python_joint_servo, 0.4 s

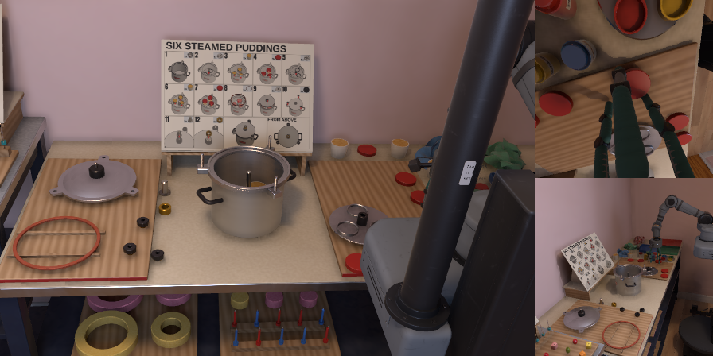R joints 73 -78 55 106 -7 22 64, 471 -122 36, 0 0 -100, -90 -44 0, 71. Torso joints 807. Base. Camera -600 474 864, 83 -12 -54, -10 -99 7
arm.servo_j([1.272, -1.353, 0.961, 1.844, -0.114, 0.391, 1.110])
arm.gripper.move(0.071)
torso.move(0.807)
base.move(0.000, 0.000, 0.000)

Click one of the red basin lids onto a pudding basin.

arm.servo_j([1.268, -1.351, 0.920, 1.859, -0.120, 0.421, 1.103])
arm.gripper.move(0.070)
